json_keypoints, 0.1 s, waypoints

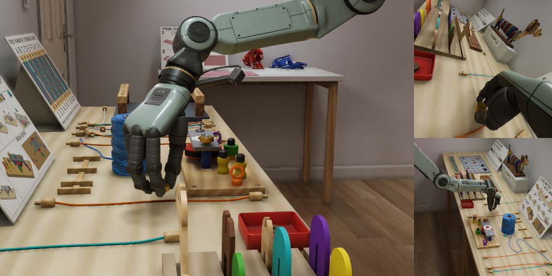R 657 350 49, 0 0 -100, 50 87 0, 19, tips 20 36 148, 31 73 150, 7 75 150, -13 52 68. Camera 514 1228 318, 7 -97 -21, -100 -8 1
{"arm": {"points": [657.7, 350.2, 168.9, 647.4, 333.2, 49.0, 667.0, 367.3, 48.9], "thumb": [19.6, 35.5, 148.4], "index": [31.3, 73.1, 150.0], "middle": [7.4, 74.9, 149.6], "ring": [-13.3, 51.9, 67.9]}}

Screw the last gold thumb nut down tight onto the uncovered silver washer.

{"arm": {"points": [654.8, 338.2, 198.1, 647.9, 326.9, 78.2, 660.6, 348.5, 78.1], "thumb": [20.6, 50.9, 144.5], "index": [29.8, 65.7, 147.8], "middle": [8.0, 69.0, 147.1], "ring": [-13.3, 52.0, 67.9]}}
